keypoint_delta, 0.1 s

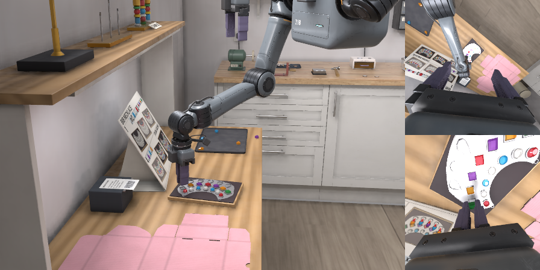R -75 658 1442, 0 100 0, 50 0 -86, 14. L 105 169 1472, 0 100 0, 30 0 -95, 94. Base. Camera 709, 0 32 95, 100 1 0

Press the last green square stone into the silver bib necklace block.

R500505500506500488492499512 B500500500
